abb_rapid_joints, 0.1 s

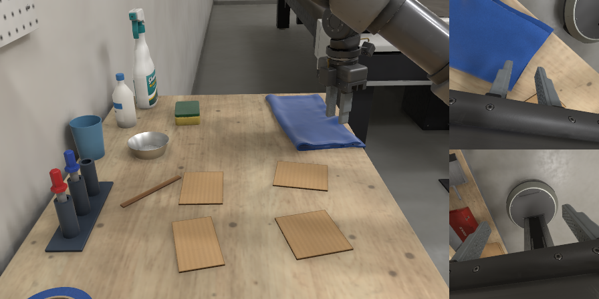R joints 157 -2 -123 109 -31 52 -150, 379 0 183, 0 0 -100, 0 -100 0, 110. L joints -21 127 24 119 -70 29 73, 402 452 78, 0 -2 -100, -92 -40 1, 35. Torso joints 609. Camera -437 686 445, 88 2 -47, 1 -100 -2
T_ROB_R: MoveAbsJ [157.0,-1.8,-122.6,109.1,-31.0,52.5,-150.1], vmax, fine, tool0;
T_ROB_R: g_MoveTo 110.0;
T_ROB_L: MoveAbsJ [-20.9,127.0,24.3,119.3,-69.8,29.5,73.0], vmax, fine, tool0;
T_ROB_L: g_MoveTo 35.3;
Set_torso [609.0];

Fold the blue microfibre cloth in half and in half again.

T_ROB_L: MoveAbsJ [-20.3,127.6,23.1,118.2,-69.8,29.8,61.2], vmax, fine, tool0;
